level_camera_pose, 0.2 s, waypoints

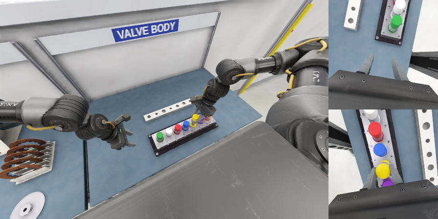R 180 528 339, -25 96 -12, -42 0 91, 35. L -157 511 205, 37 92 17, 42 0 -91, 51. Base. Camera 654, 0 80 60, 100 0 0
R545632335475596488458500591035 L461628301537592517542500409051 B500500500

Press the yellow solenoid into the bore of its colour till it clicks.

R547635336462591483458500591000
